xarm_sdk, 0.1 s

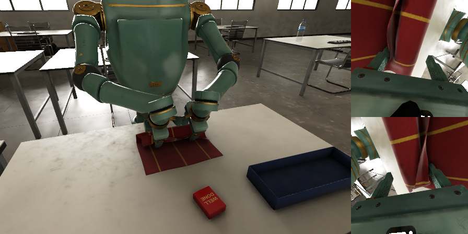R 416 -67 44, -59 0 -81, 81 0 -59, 82. L 417 73 46, -59 0 -81, -81 0 59, 82. Base. Camera 1029 -187 461, -83 27 -48, 31 95 0
right.set_servo_cartesian([415.5, -66.7, 44.1, -143.7, -0.2, 89.9])
right.set_gripper_position(630)
left.set_servo_cartesian([416.8, 72.9, 46.0, 143.7, 0.1, -89.8])
left.set_gripper_position(635)
base.move(0.0, 0.0, 0.0)

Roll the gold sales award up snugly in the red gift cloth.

right.set_servo_cartesian([417.9, -67.1, 46.3, -150.1, 0.2, 89.9])
right.set_gripper_position(661)
left.set_servo_cartesian([419.3, 73.4, 47.3, 150.3, 0.2, -89.8])
left.set_gripper_position(658)
